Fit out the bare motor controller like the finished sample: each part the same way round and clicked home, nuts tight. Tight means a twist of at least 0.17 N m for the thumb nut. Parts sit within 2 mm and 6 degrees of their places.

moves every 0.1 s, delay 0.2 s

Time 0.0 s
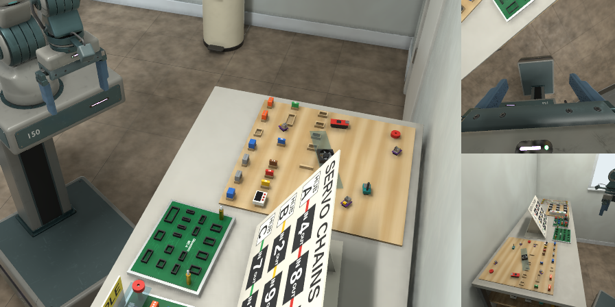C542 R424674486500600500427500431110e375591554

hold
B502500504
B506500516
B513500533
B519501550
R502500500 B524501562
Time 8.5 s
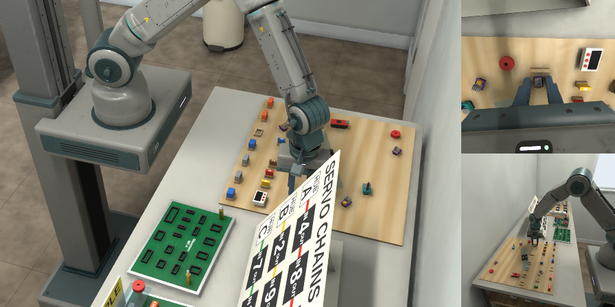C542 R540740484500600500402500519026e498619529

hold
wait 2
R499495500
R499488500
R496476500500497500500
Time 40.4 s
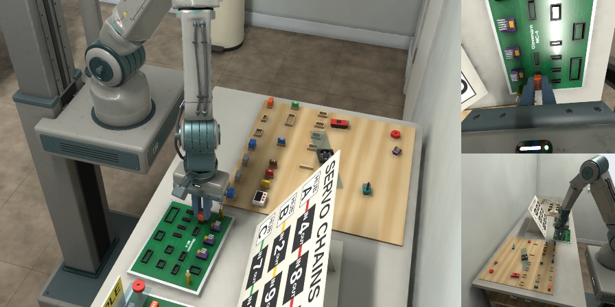C542 R485737464499600501406499534011e478607515

R498502501
R500501502e502500502
R500503501e504502501
R500506500500500500500e505504497
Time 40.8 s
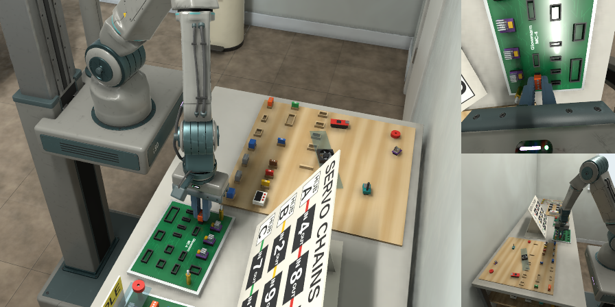C542 R485738464500600501406499534011e477607514

R500508500
R500510500
R500510500
hold
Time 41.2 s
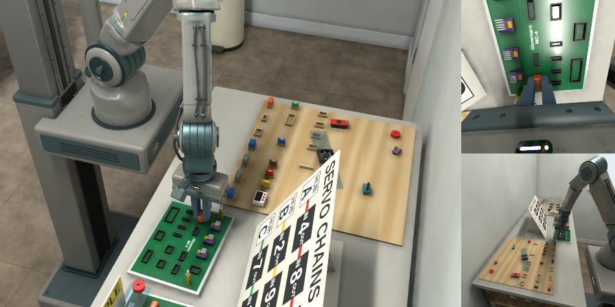C542 R485738464500600500406500534011e479608514

hold
R500504500
R500498500500500500510
R500497500500500500507
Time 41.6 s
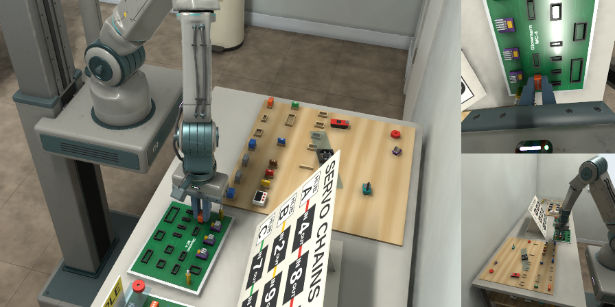C542 R485738464500600500406500534011e479608514

R500497500
hold
hold
hold
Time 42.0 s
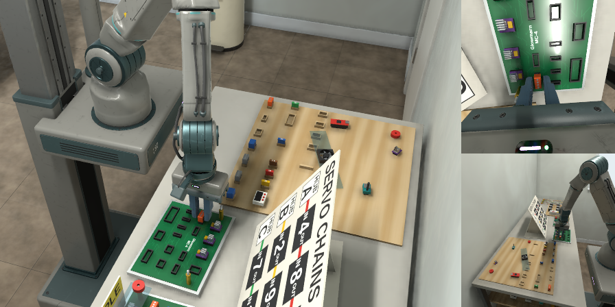C542 R485738464500600500406500534018e478608515

R500494500
R501488501
R502479504
R505473510500499500508
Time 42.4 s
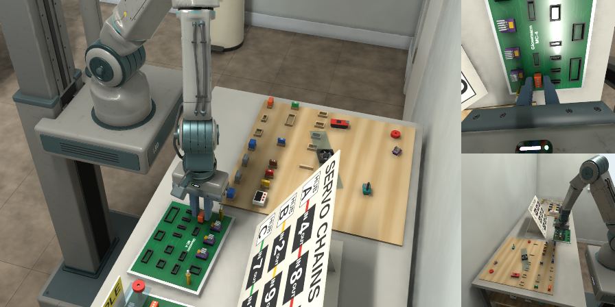C542 R485736464500600500406500534018e478607515

R514478523
R523488537500499500500
R531497550500498500500
R533501556
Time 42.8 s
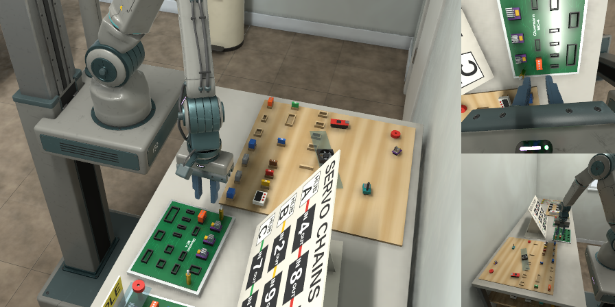C542 R487728469500600500406500533026e473602524

R531508553501498500500
R527513545501498500500
R518514530
R509509516500499500500
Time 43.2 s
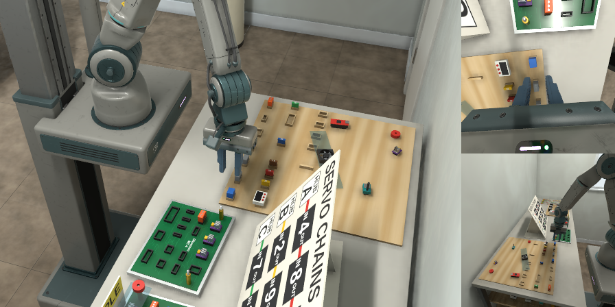C542 R500728490500600500405500531026e473600536

R503504506
hold
hold
R500500499
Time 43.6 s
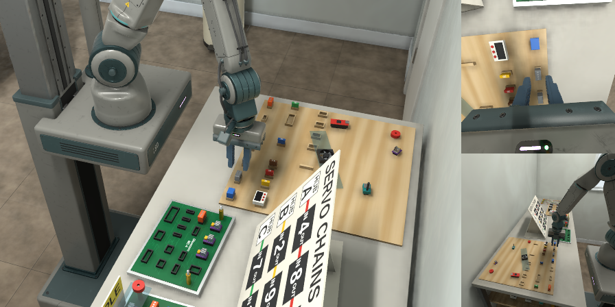C542 R505732499499600500404499529026e476601539

R500501499
R500504499
R500508500
R500514500
R499517499
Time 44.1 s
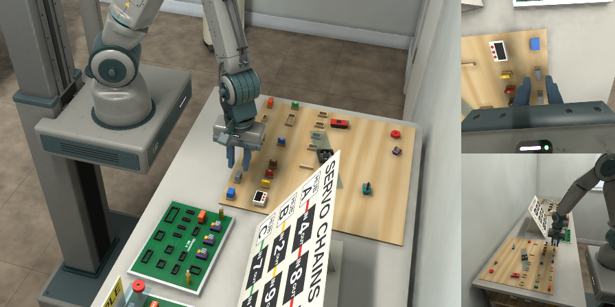C542 R505733498500600500404500529026e476601539

R499515499
R499511500
hold
R500502500
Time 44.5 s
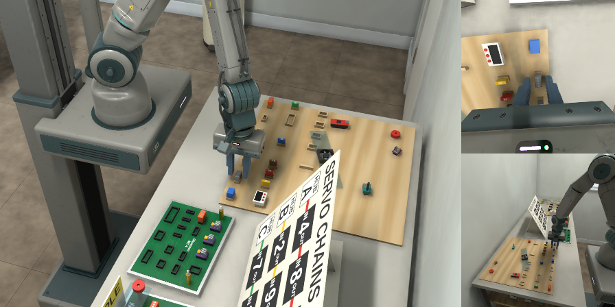C542 R505739498500600500404499529026e481604536

hold
R500500500500500500474
hold
hold
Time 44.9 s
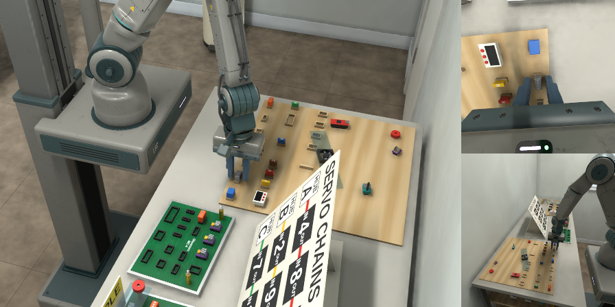C542 R505740498500600500404500529026e482605535

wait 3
R500495500
R500488500
R499476497
R496467492
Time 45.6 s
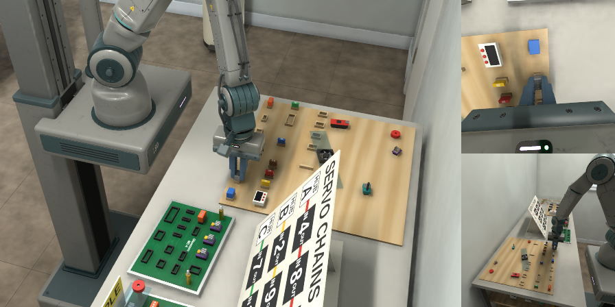C542 R505740498500600500404500529011e482605536

R490464481500501500500
R483467469
R477478459500501501500
R474490454500502501500
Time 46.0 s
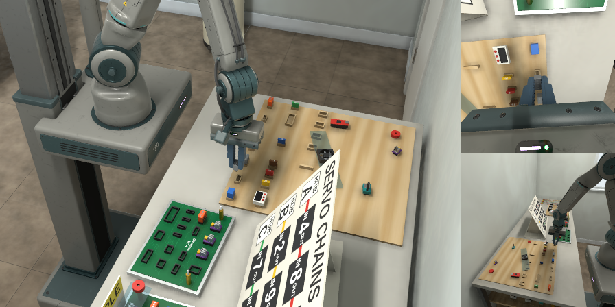C542 R503728495500600500404500529011e472599539

R474500451
R474505451500502500500
R474513452
R475521456499501500500e518518465
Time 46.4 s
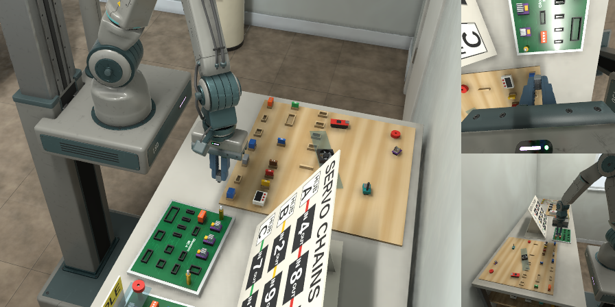C542 R493722477499600501405499531011e469599531

R481526465499501500500
R487524475
R493517487
R497510495
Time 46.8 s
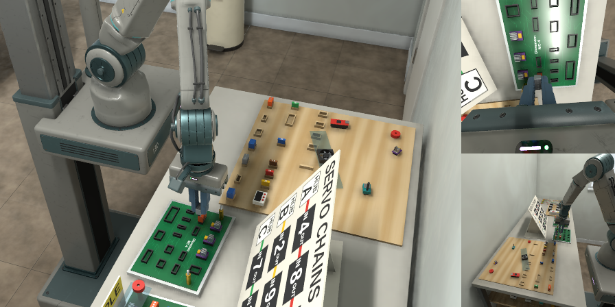C542 R484730459500600501406499533011e476606517

hold
hold
hold
R500504501
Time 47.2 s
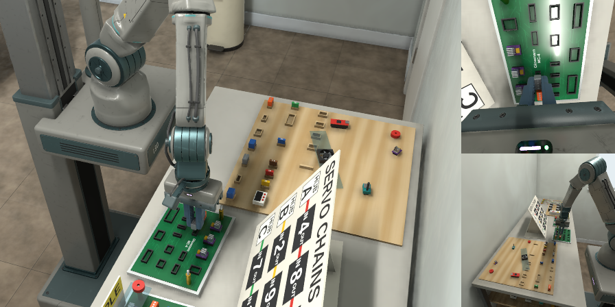C542 R482735455500600500406500533011e478609512

R500508501
R501508501
R502504501
R501501500
